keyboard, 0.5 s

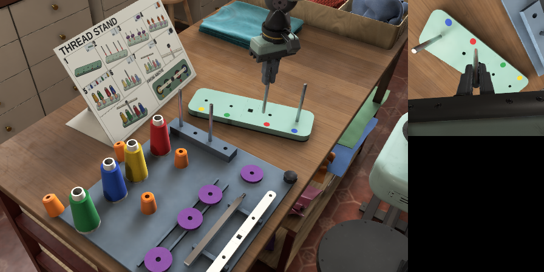R 179 587 855, 0 100 0, -92 0 -40, 9. Base. Camera 762, 1 68 73, 100 -1 0

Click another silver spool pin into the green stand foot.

> d23 f9 w27 x9
